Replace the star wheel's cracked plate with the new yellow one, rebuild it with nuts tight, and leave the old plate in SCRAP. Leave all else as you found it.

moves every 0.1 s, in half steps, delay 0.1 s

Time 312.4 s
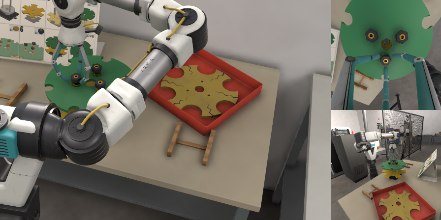C543 R441738532500600500489500401044t500472700i524514699m475514699e521664496

R497498498501338498500
R497498498501338498500
R498498499500338500500e504526505
R498498499500338500500
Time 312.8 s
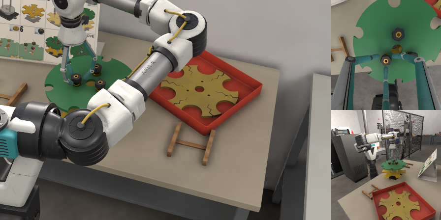C543 R441738532500600500571500429044t500472700i524514699m475514699e522669497

R498498499500338500500
R498498496500338500500
R497498498500340500500e505524503
R497498498500340500500
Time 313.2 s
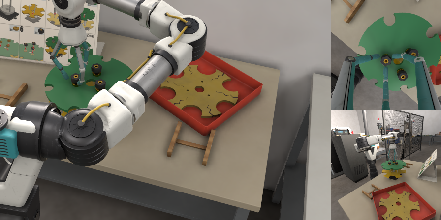C543 R441738532500600500599500511044t500472700i524514699m475514699e522673498

R498498499500340500500
R498498499500338500500e503520502
R499498497500338500500t500504500i496498500m503498500
R497498498500338500500t500510500i491495500m508495500
